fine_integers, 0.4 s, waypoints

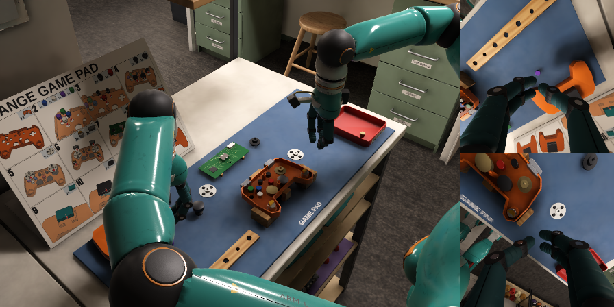R 463 -189 101, 2 -4 -100, 73 -68 4, 7, tips 0 -12 145, 12 11 146, -12 11 146. L 574 190 105, 0 0 -100, 65 76 0, 2, tips 0 10 145, 12 -9 147, -12 -9 147. Base. Camera 147 525 720, 47 -58 -66, -78 -63 0
46311,-18869,10113,28433,12289,63,653,0,-1240,14546,1151,1127,14623,-1152,1119,14625,57357,18952,10528,-10968,-29414,-63,238,0,1005,14497,1151,-949,14661,-1151,-937,14663,0,0,0

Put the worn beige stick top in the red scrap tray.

49546,-4036,8468,28517,13653,2176,629,0,-1178,14537,1152,1138,14619,-1152,1064,14630,57376,18953,10509,-10971,-29416,-50,286,0,1035,14509,1151,-948,14651,-1151,-1005,14636,-3,-9,-3
